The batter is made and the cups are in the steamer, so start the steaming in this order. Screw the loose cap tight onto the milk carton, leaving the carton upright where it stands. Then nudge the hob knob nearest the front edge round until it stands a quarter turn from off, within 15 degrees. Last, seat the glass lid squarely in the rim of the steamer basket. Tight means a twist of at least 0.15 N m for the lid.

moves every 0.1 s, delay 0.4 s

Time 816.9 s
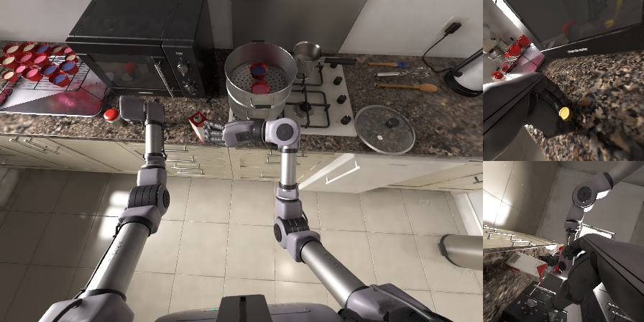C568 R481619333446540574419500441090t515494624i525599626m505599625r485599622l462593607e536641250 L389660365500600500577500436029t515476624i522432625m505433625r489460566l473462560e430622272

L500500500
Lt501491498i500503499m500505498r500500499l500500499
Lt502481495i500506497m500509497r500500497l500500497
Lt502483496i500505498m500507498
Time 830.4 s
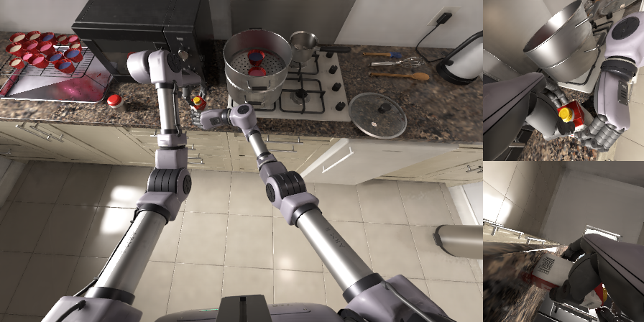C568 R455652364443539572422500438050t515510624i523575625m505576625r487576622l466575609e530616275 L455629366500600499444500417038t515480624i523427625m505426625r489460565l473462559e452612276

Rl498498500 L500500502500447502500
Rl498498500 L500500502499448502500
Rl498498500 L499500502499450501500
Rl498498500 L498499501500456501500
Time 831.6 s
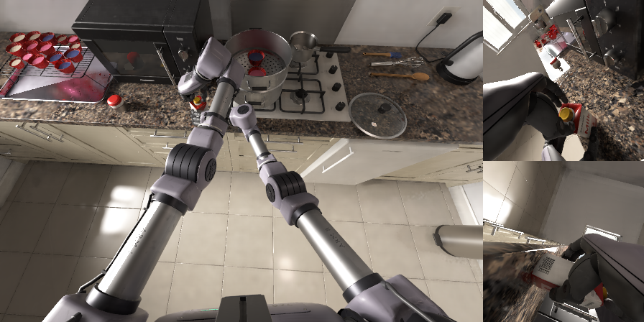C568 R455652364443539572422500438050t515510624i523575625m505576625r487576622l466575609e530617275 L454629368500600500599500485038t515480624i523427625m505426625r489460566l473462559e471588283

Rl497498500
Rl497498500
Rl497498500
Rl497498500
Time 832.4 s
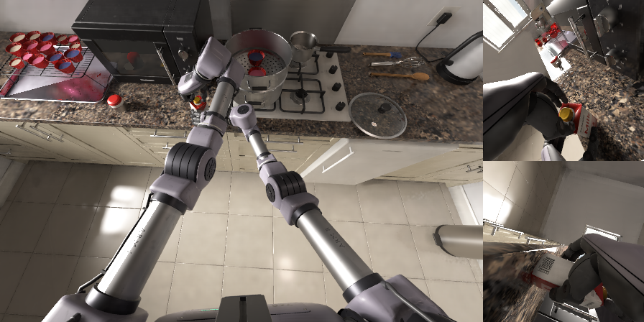C568 R455652364443539572422500438050t515510624i523575625m505576625r487576622l466575609e530616275 L454629368500600500599500486038t515480624i523427625m505426625r489460566l473462559e470589283

Rl497498500 L503499499t500497500i500503500m500503500
Rl497498500 Lt500496500i500504500m500504500
Rl497498500 Lt500496500i500504500
Rl497498500 Lt500496500i500504500m500504500
Rl497498500 Lt500497500i500504500m500504500
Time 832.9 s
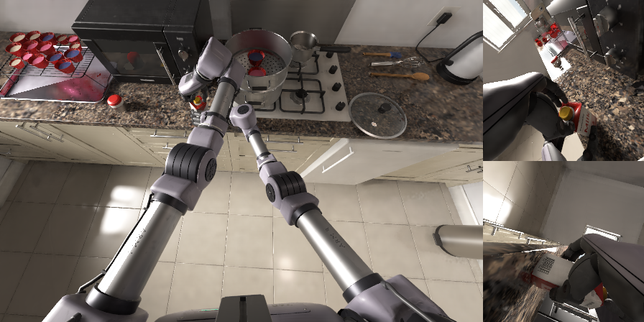C568 R455652364443539572422500438050t515510624i523575625m505576625r487576622l466575609e530617275 L455629368500600500599500485038t515480624i523427625m505426625r489460566l473462559e471589283

Rl497498500 Lt500497500i500504500m500504500
Rl497498500 Lt500497500i500505500m500504500
Rl497498500 Lt500496500i500499500m500504500
Rl497498500 Li500499500m500499500
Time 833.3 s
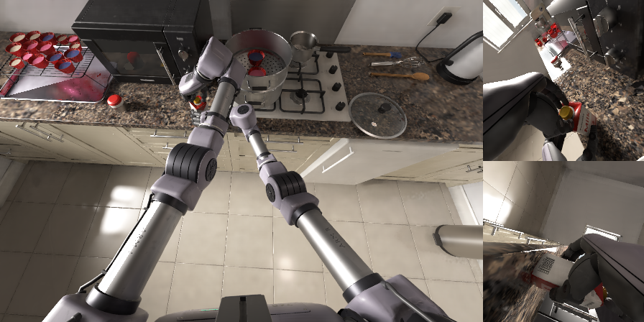C568 R455652364443539572422500438050t515510624i523575625m505576625r487576622l466575609e530616275 L455629367500600500599500486028t515475624i522432625m505431625r489460566l473462559e471589283

Rl497498500 Lt501495499i500504499m500502499r500500499
Rl497497500 Lt502484495i499511497m500508496r500500497l500500498
Rl497497500 Lt502479493i499513496m500512495
Rl497497500 Lr500500497l500500497
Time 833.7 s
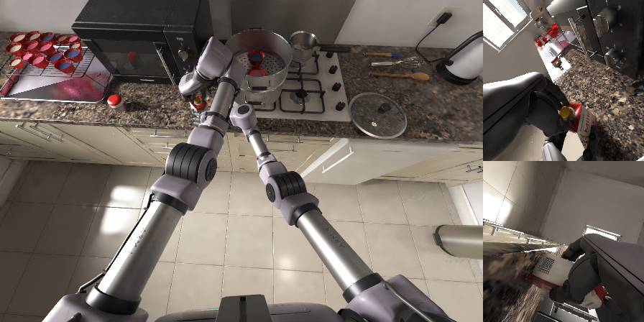C568 R455652364443539572422500438050t515510624i523575625m505576625r487576622l466575609e530617275 L455629367500600500599500486023t515472624i522434625m505434625r489460566l473462559e471589283

Ri500487498l497497500 Li499512497m500511496r500500497
Ri500487498l497498500 Lr500500497l500500498
Ri500487498l496498500 Li499511497r500500497l500500498
Rl496498500 Lr500500497l500500498
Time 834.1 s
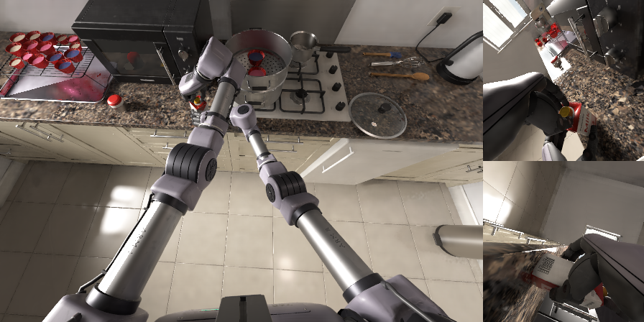C568 R455652364443539572422500438050t515510624i523575625m505576625r487576622l466575609e530617275 L455629368500600500599500485019t515470624i522436625m505435624r489460564l473462558e471589283

Ri500487497l496497500
Ri500487497l496497501 Lr500499497l500499498
Ri500487497l496497501 L501501500500509500500
Ri500488498l496498500 L501501500500524500500
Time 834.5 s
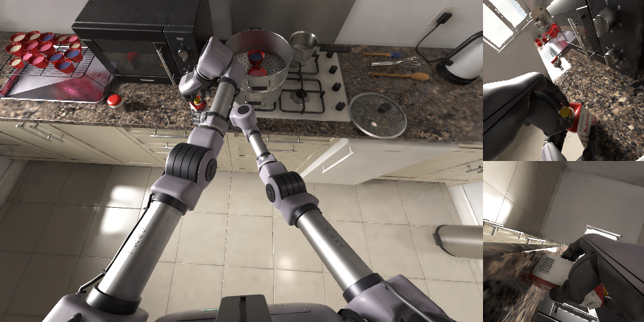C568 R455652364443539572422500438050t515510624i523575626m505576625r487576622l466575609e530617275 L455629368500600500599500485019t515470624i522437625m505435624r489460560l473462555e471589283

Ri500487498l496499500 L501501498500534500500t501479493m500511496r500499499l500499498
Ri500487498r500497500l496499500 L501501497500540500500t502476491i499513496m500513495r500498499
Ri500487498l496498500 L501501498500542500500t502473489i499515495m500514494
Ri500487497l496498500 L500501498500544500500t503471488m500515494l500499499
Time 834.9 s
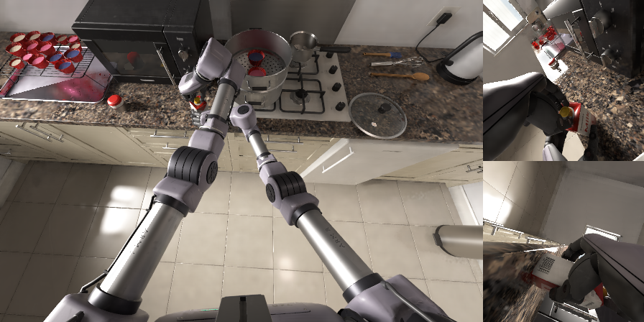C568 R455652364443539572422500438050t516510624i523575625m505576625r487576622l466575609e530617275 L455629368500600500597500476019t515470624i522436625m505435624r488459557l473461553e471591282

Ri500487497l496498500 L499501498500543500500i499516494
Ri500487497r500496499l496498500 L499501498500543500500m500516494
Ri500487498l496498500 L499501498500539500500
Ri500488498l496498500 L499500499500530500500
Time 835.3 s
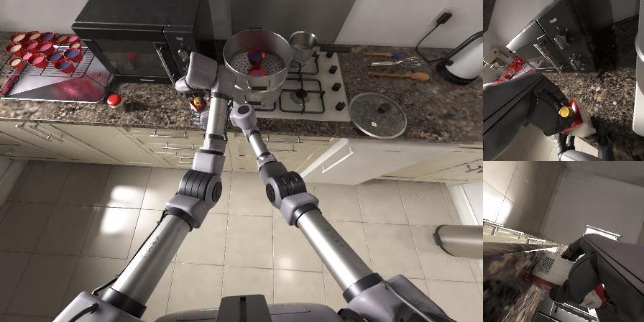C568 R455652364443539572422500438050t515511624i523575626m505576625r487576622l466575609e530617275 L455629367501600500567499426018t515469624i522437625m505435625r488457556l472461551e472609274

Ri500488498l496498500 L499500499500521500500
Ri500487498l496498500 L499501499500516500500
Ri500487498r500497500l496498500 L499501499500516500500
Ri500487498l496498500 L499501500499516500500
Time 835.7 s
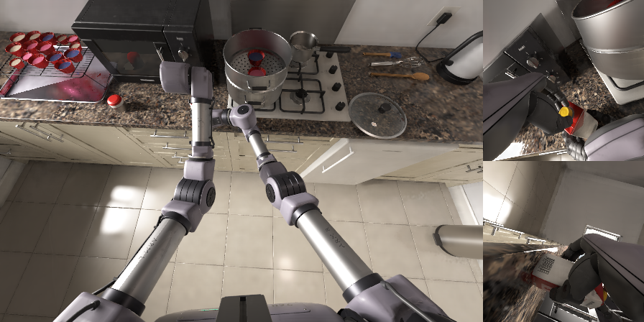C568 R455652364443539572422500438050t515511624i523575625m505576625r487576622l466575609e530617275 L455629366500600500512500401018t515469624i522437625m505435625r488457556l472460551e467616271

Ri500487497l496497500 L499501500499516499500
Ri500487497r500496499l496497500 L499501499499516499500
Ri500487497l496497500 L500501499500516500500
Ri500487498l496497500 L500501499500516500500
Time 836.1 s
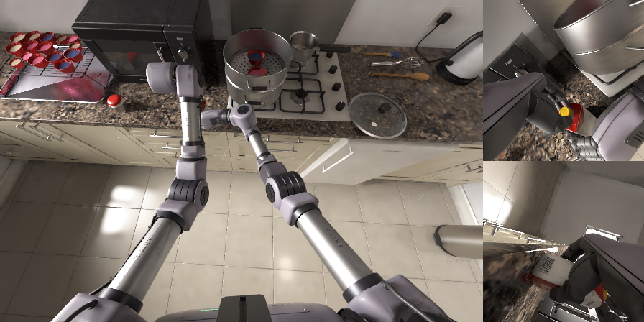C568 R455652364443539572422500438050t515511624i523575626m505576625r487576622l466576609e530617275 L455629366499600501487501401018t515469624i522437625m505435625r488457556l472460551e462617271

Ri500487498l496497500 L499501499499516500500t501473489m500516493
Ri500487498l496497500 L499501500499516500500
Ri500487497l496497500 L499501500499516499500
Ri500487497l496497500 L499501499500516499500
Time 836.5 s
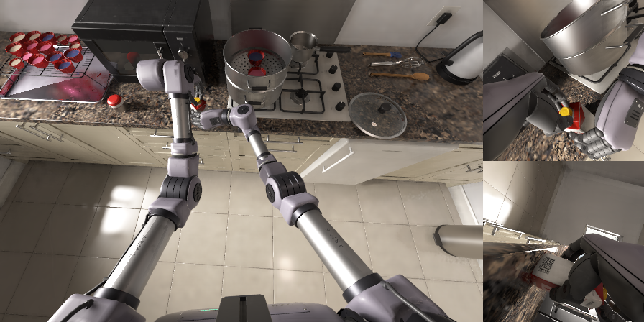C568 R455652364443539572422500438050t515511624i523575625m505576625r487576622l466575609e530617275 L455629366500600501463500407018t516469624i522437625m505435625r488457556l472460551e457616273

Rt502525496i500487497l496497500 L499501499500515500500
Ri500487498l496497500 L500501499499512500500t499472488
Ri500487498l495497500 L499501499499508500500
Ri500487498l495497500 L499501499500505500500
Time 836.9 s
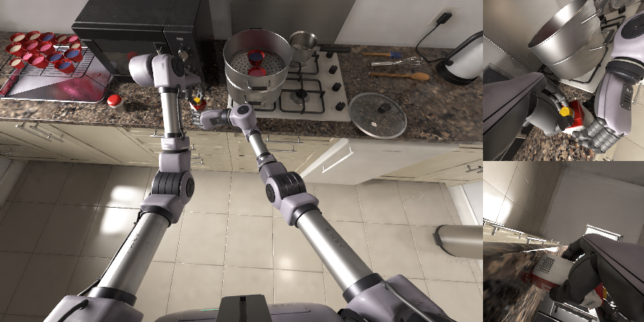C568 R455652364443539572421500438050t515511624i523575626m505576625r487576622l466575609e530617275 L455629366500600500442500418018t517469624i522437625m505436625r488457556l472460551e452613275

Ri500487497l495497500 L499501499500505500500t497473489i499515495
Ri500487497l495497500 L499501500500506500500
Ri500487497l495497500 L499500500499506500500
Ri500487498l495497500 L500500499499506500500
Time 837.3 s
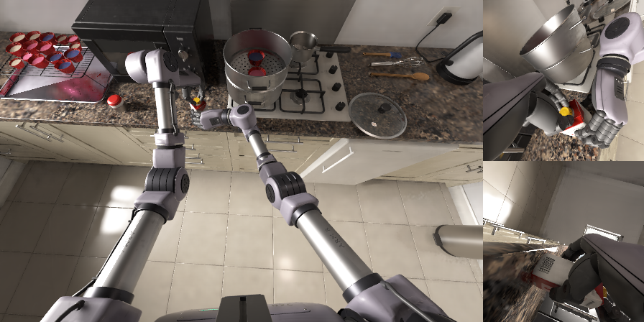C568 R455652364443539572421500438050t515511624i523576626m505576625r487576622l466575609e530617274 L454629366500600500430500428017t518469623i522437625m505435625r488457556l472460551e449611277

Ri500487498l495497500 L500501499500505500500
R500500500500500500500i500487498l495497500 L500500500500499500500
Ri500487497l495497500 Lt496473489
Ri500487497m500492498l495497501
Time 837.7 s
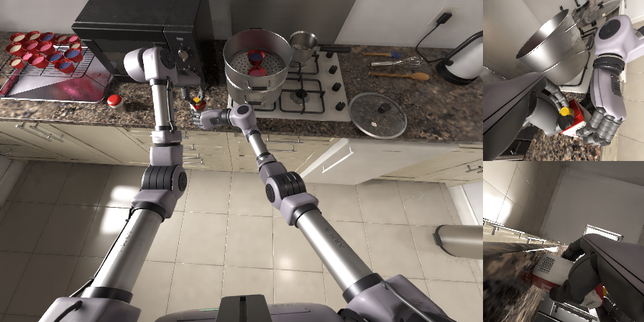C568 R455652364443539572421500438050t515511624i523575625m505576625r487576622l466575609e530617275 L454629366500600500425500434017t518469624i522437625m505435625r488457556l472460551e448609278

Ri500487497l495497501
Ri500487498l495497500
Ri500487498l495498500 Lt497478492i499512496m500513495
Ri500487498l495499500 Lt498491498i500504499m500505499
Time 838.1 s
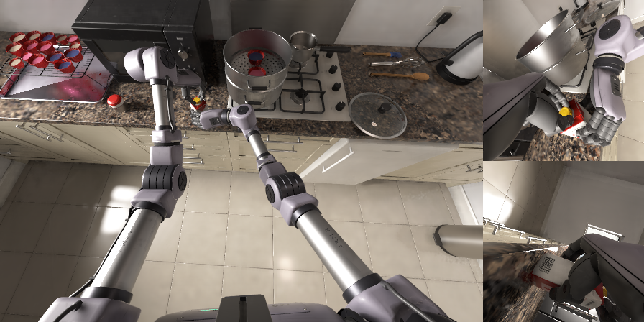C568 R455652364444539573421501439050t516511624i523576625m505576625r487576622l466575609e530617274 L455629366500600500425500434017t517469624i522437625m505435625r488457556l472460551e448609279

Ri500487498l495498500 Lt500501500i500499500m500499500
Ri500487497l495498500
Ri500487497l495498500 Li500499500
Ri500487498l495498500 Lt499501500i500499500m500500499
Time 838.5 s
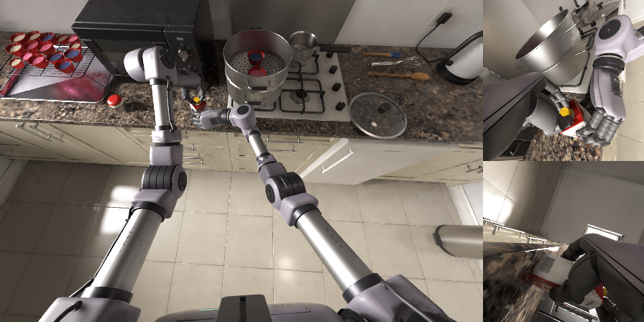C568 R455652364444539573421501439050t516511624i523576626m505576625r487576622l466575609e530617274 L455629366500600500425500434018t517469624i522437625m505435625r488457556l472460551e448609278

Ri500487498l495498500 Lt499502500i500498500m500498500
Ri500487498l495498500 Lt499507500i501494500m500494500r500501502l500501502
Rt501524496i500487498l495497500 Lt498511500i501491500m500489500r500501505l501502505
Ri500487498l495497500 Lt499509500i501492500m500491500r500501505l501503506
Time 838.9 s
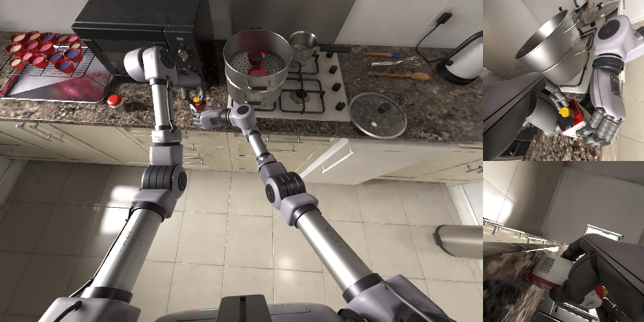C568 R455652364444539573421501438050t516511624i523576625m505576625r487576622l466576609e530617274 L455629366500600500425500434021t517471624i522435625m505433625r488457556l472460551e448609279

Ri500487498l495497500 Lm500497500r500501505l500502505
Rt501525496i500487497l495497500 Li500498500r500501505l500500504
Ri500487497l495497500 Lr500501505
Ri500487498l495497500 L500497500l500500502
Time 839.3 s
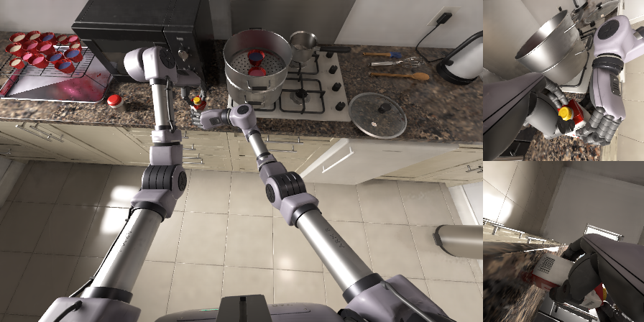C568 R455652364443539572421500438050t516511624i523576626m505576625r487576622l466575609e530617275 L455629366500600500425500434037t516479624i523428625m505425625r488458559l473461554e447609279

Rt501520497i500490498m500494498r500497500l497498500 L500494500
Rt500508500i500496500m500498500r500499500l498499500 L500489499
Rt500499500i500501500m500501500r500501500l500501500 L498485498500499501500
L494482495501496504500
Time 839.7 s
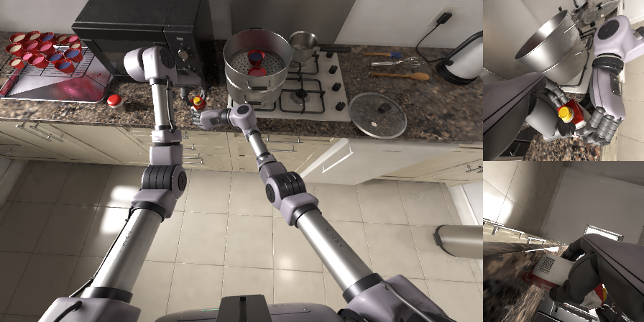C568 R455652364443539572421500438050t515511624i523575625m505576625r487576622l466575609e530617275 L454629366500600500425500434042t515482624i523425625m505424625r489460565l473462559e447609279

Ri500501500m500501500r500501500l500501500 L488480490502493507500
Rt501500500i500501500m500501500r500501500l500501500 L479480481503488510500
R501499499t500498500i500502500m500503500r500503500l499503500 L471480474504482513500
R504497494t500495500i501508500m500508500r499508500l498508500 L466482466505478513500
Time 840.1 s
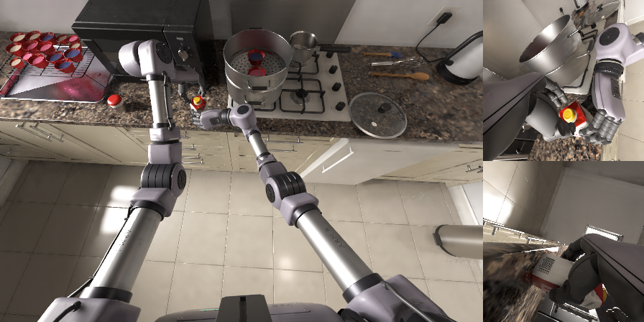C568 R455652364443539572421500438053t515509624i523577626m505577625r487577622l466576609e530617275 L454624365499600500426499433042t515482624i523425625m505424625r489460566l473463560e448607279

R508494489t499492500i501512500m500511500r499511500l498510501 L463484461506475512500
R512492483t499491500i501513500m500512500r499512500l497512499 L462487459506475511500
R517490479499500500500t500491500i501511500m500511500r499512500l498510498 L464488462506476509500
R525490479496499500500t500493500i501508500m500509500r499509500l498507497 L464489463506475508500
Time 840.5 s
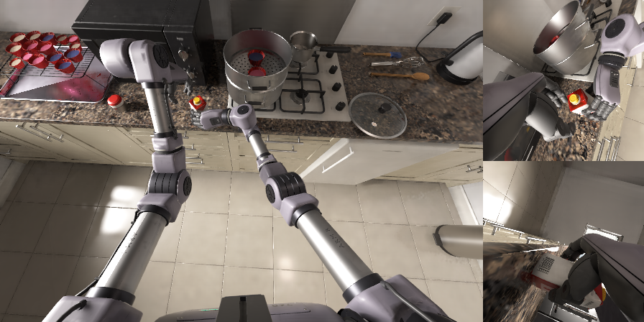C568 R455651364443539572421500438057t516507624i523579626m505579625r486579622l465578609e530617274 L443615357483598504442493419042t515482624i523425625m505424625r489460566l473463560e450612276

R532492481493498499500t500497500l499505498 L465490463507476508500
R542494485488497498500t500501500 L463488460507476509500
R549496487484496497500 L461487458507476510500
R556495492482496496500t500501500 L463485456507475511500
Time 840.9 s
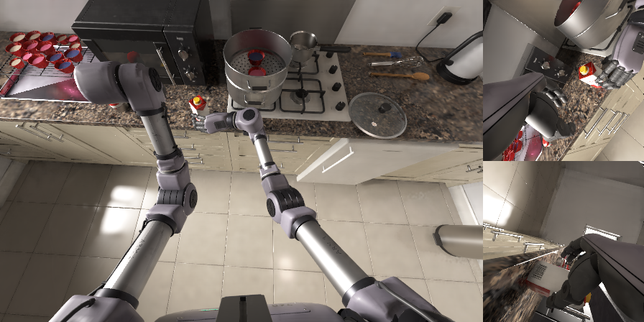C569 R460648357444540572421500438079t515498624i525592626m505592626r485592622l463591608e532627265 L428609342469595505472496404042t515482624i523425625m505424625r489460566l473463560e453622269

R557494494482497495500 L469485455506476511500
R557494495483498493500 L475485454503478511500
R555494495485500492500 L480485454501479510500
R554493495488501491500 L486486454499481509500
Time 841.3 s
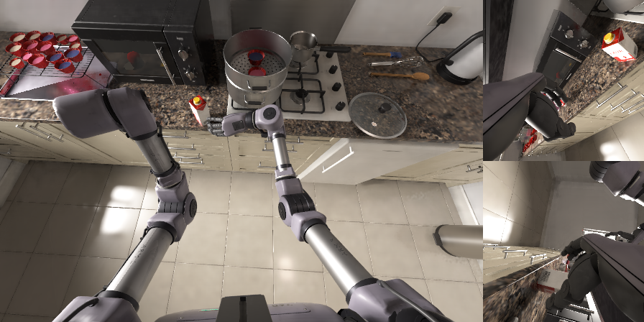C569 R481646349442555560424490436086t515496624i525597626m505597626r485597622l462594607e541633263 L410603322455589502511508401042t515482624i523425625m505424625r489460566l473463560e451628263

R557493496490502489500 L491488451498481508500
R558493499491503488500 L497491449496481506500
R559493502492505487500 L501492447494480504500
R558492505491507487500 L504494450494482502500
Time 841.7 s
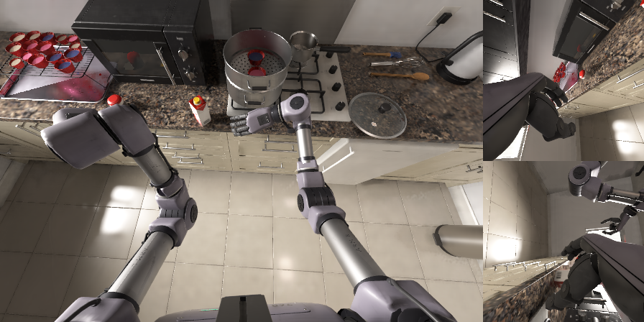C568 R505644346448573545423484438086t515496624i525597626m505597626r485597622l462594607e556630268 L400596302443582491540517410042t516482624i523425625m505424625r489460566l473463560e451632259

R555491506490508487500 L505497457495485501500
R549491506490509489500 L505499469496489501500
R540491504491508492500 L505500482496493500500
R530492502493506494500 L503499491
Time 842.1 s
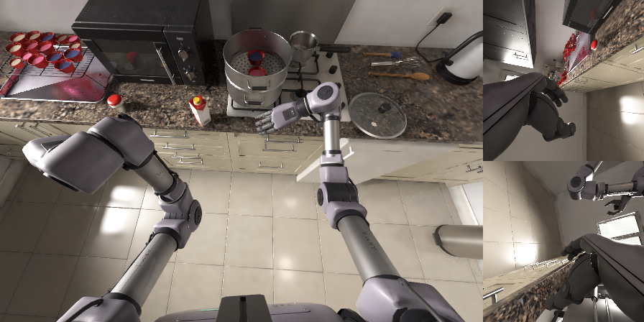C568 R531642345465586537417491444086t515496624i525597626m505597626r485597622l462594607e571626270 L399592279443577471562517423042t516482624i523425625m505424625r489460566l473463560e455632258

R519494502495504496500
R509497501498502498500
hold
hold
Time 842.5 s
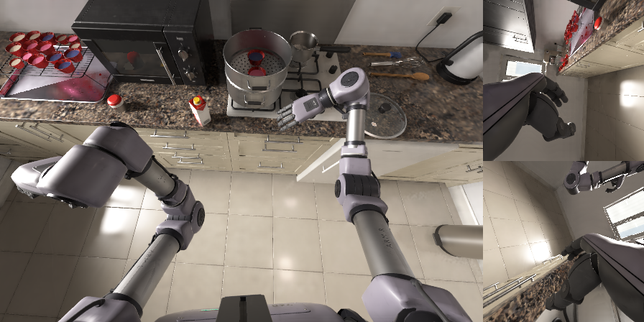C568 R551638347482594527410496456086t515496624i525597626m505597626r485597622l462594607e581618274 L401592266447575460572514432042t516482624i523425625m505424625r489460566l473463560e457633257

hold
hold
hold
hold
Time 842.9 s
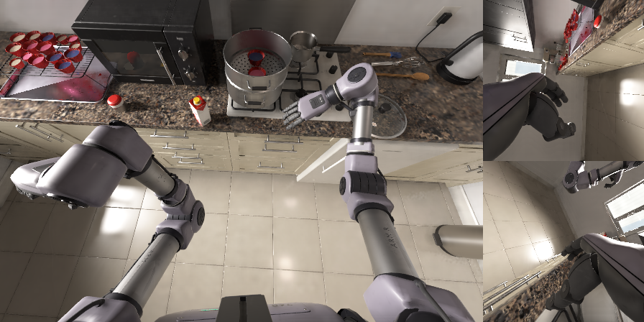C568 R555637347485596525409497458086t515496624i525597626m505597626r485597622l462594607e584615275 L401591266448575459572513432042t516482624i523425625m505424625r489460566l473463560e457632257

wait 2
R500498500 L500498500
R500492499e500492500 L500492500e499492500
R500483500e500483500 L500484500e499484499
R500478501e500478500 L500478501e499478500
R500478500e500478501 L500478500e499478501
R500482500e499480500 L500482500e500481497
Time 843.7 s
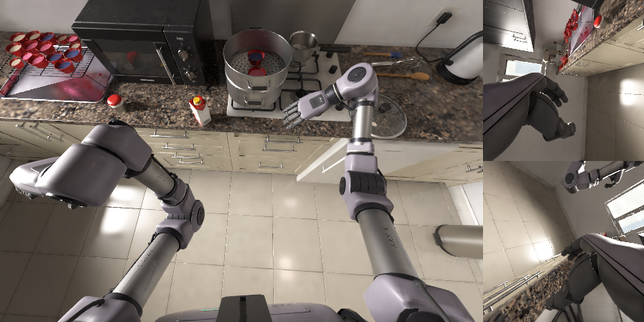C569 R555636347485596525409497458086t515496624i525597626m505597626r485597622l462594607e584615275 L401591266448574459572513432042t516482624i523425625m505424625r489460566l473463560e457632258

R500490500e500487500 L500490500e501489496
hold
hold
hold
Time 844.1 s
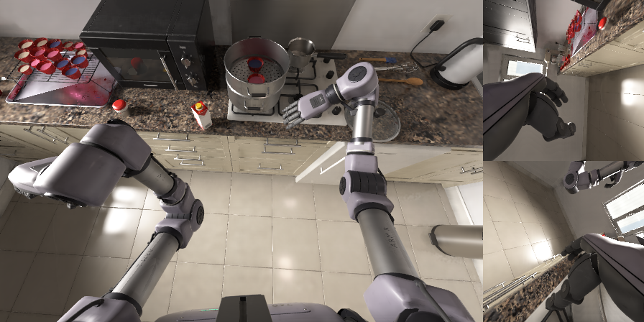C569 R555634345485596526409497459086t515496624i525597626m505597626r485597622l462594607e583613274 L401588266447575459572513431042t516482624i523425625m505424625r489460566l473463560e456629257

R500499500 L500499500
hold
B504500498
B513500494
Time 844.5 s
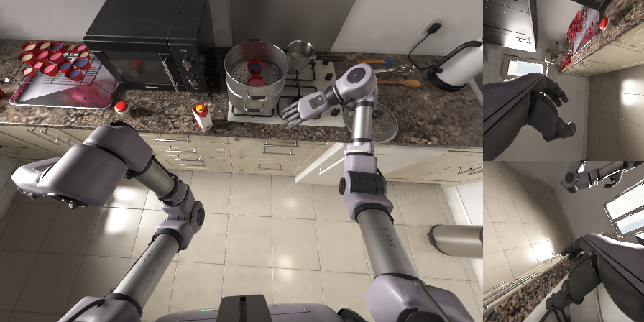C569 R556637346485596525410497457086t515496624i525597626m505597626r485597622l462594607e586615275 L403591264448575459573513432042t516482624i523425625m505424625r489460566l473463560e459632256

B526500487
B539501481
B550501476
B557500472
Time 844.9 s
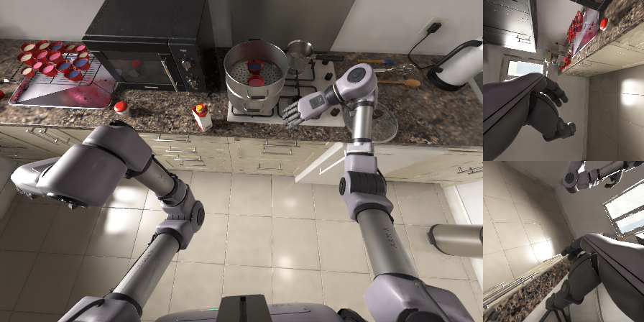C569 R557637346485596525409497458086t515496624i525597626m505597626r485597622l462594607e586615275 L403591265448574459572513432042t515482624i523425625m505424625r489460566l473463560e459632256

B562499470
B564500469
B562500470
B557500472
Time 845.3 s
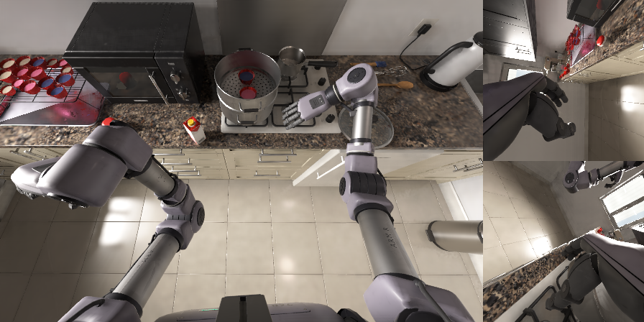C569 R554639350485596526409497458086t515496624i525597626m505597626r485597622l462594607e583617276 L401593270447574459572513432042t516482624i523425625m505424625r489460566l473463560e456634257

B551500475
B542500479
B531500485
B518500491
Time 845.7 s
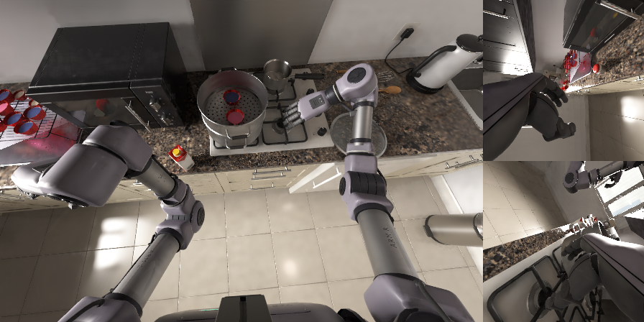C569 R561636345485595526409497459086t515496624i525597626m505597626r485597622l462594607e588615270 L406591266447574459571513431042t516482624i523425625m505424625r489460566l473463560e461632253

hold
hold
hold
hold
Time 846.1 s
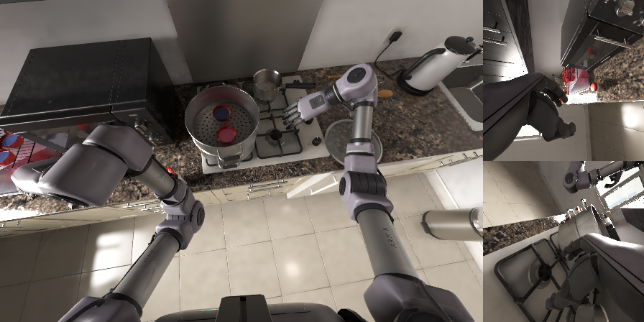C569 R556639347485595526409497458086t515496624i525597626m505597626r485597622l462594607e585618274 L403594266447575459572513432042t516482624i523425625m505424625r489460566l473463560e458635255

hold
hold
R505503499499501499500t500501500m500499500l500498501
R512507499497503499500t500505500i500497500m500496500r500496500l501495502
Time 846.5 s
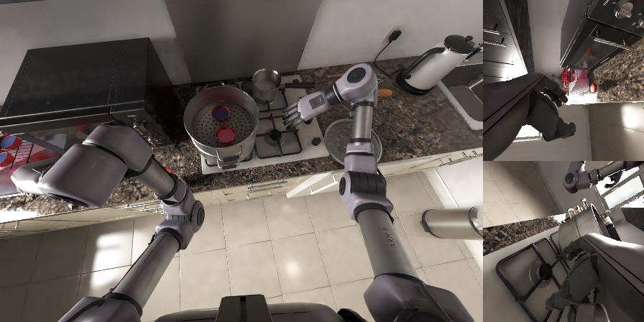C569 R555633348485596525409497458086t515496624i525597626m505597626r485597622l462594607e584611276 L402587267447574459572513432042t516482624i523425625m505424625r489460566l473463560e457628258

R521513497495505498500t500508500i499493500m500492500r501493500l502492502
R528517496493506497500t500510500i499490500m500490500r501490500l501496501
R530519495492506497500t500506500i499490500m500490500r501490500l501496500
R530520495492507496500t500505500i500497500m500495500r500496500l501497500
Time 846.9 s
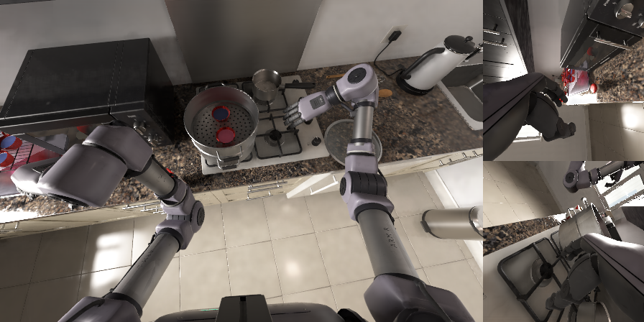C569 R557633348486596525409497459085t515497624i525597626m505597626r485597622l462593608e585611276 L402587267447575459572513432042t516482624i523425625m505424625r489460566l473463560e457628258

R531520495492507496500t500504500i500497500m500496500r500496500
R533521495492507496500t500502500i500500499m500499500
R532521496492507496500t500508500i500496500m500497500
R528521496493507497500t500501500i500499500m500499500
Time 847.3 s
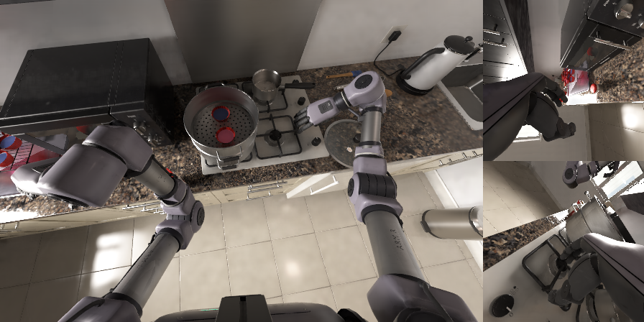C569 R569641346492599515405497468065t515506624i524586626m505586626r486586622l464586609e589610274 L402587267448575459572513432042t516482624i523425625m505424625r489460566l473463560e457628258

R520521497495505498500t500504500i500497500m500498500
R511520499498502498500t500498500i500499500m500501500
R504519500
R501520500500500499500i500501500
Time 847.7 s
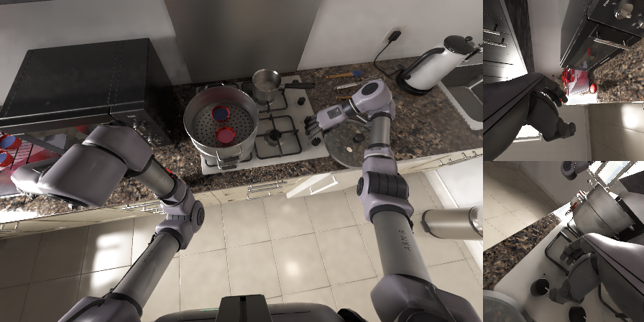C569 R583650343498600503402499479057t515512624i524584625m505583626r486584622l464584609e594607274 L402587267448575459572513432042t516482624i523425625m505424625r489460566l473463560e457628258

R501516500
R500510500
R500505501500500500500
R499502500
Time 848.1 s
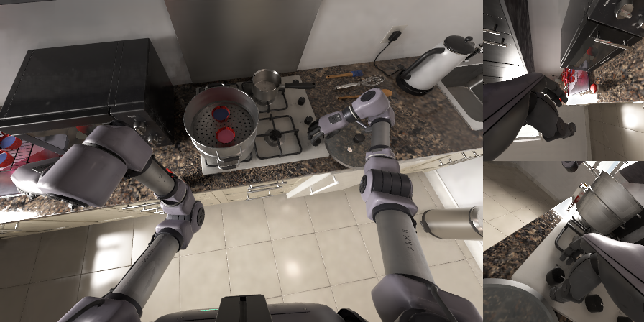C569 R587659342500600500402500482057t515511624i524583626m505583626r486584622l464584609e595605275 L402587267447575459572513432042t516482624i523425625m505424625r489460566l473463560e457628258

hold
Rt500502500i500498500m500498500r500498500l500499500
Rt500505500i500495500m500495500r500495500l501495500
Rm500495500
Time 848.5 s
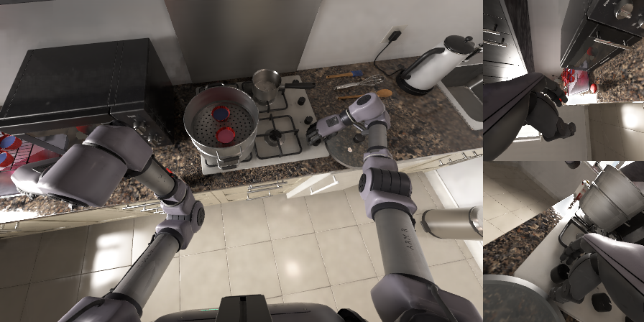C569 R587663343500600500402500482058t515511624i524583625m505584626r486584622l464584609e594604276 L402587267447575459572513432042t516482624i523425625m505424625r489460566l473463560e457628258

Rt500504500i500495500m500495500r500495500l501496500
Rt500504500i500495500m500494500r500495500l501496500
Rt500504500i500495500m500494500r500495500l501496500
Rt500504500i500495500m500494500r500494500l501496500
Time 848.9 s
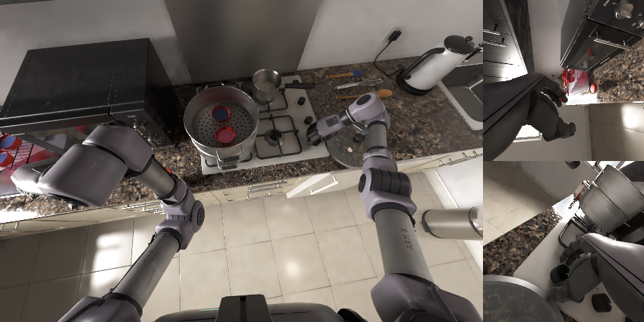C569 R587663342500600500402500482052t515513625i524580625m505581626r486581622l465581609e594605276 L402587267447575459572513432042t516482624i523425625m505424625r489460566l473463560e457628258

Rt500504500i500495500m500494500r500494500l501496500
Rt500504500i500495500m500494500r501494500l501496500
Rt500504500i500495500m500499500r501494500l501496500
Rt500505500i499495500m500500499r501494500l501495500
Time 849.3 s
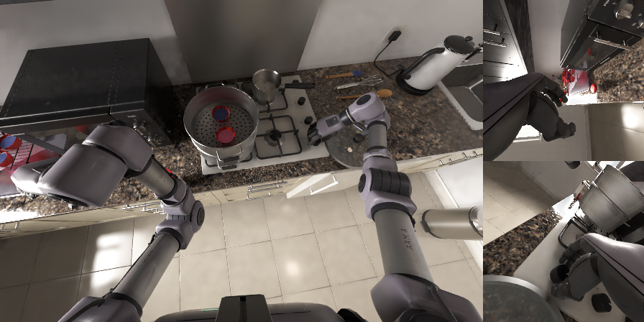C569 R587663342500600500402500482041t515518625i523575625m505574626r487575622l466575609e594605276 L402587267447575459572513432042t516482624i523425625m505424625r489460566l473463560e457628258

Rt500505500i500499500r501494500l501495500
Rt500505500r501494500l501495500
Rt500505500r501494500l501495500
Rt500506498i499493498m500498499r500501500l500498500
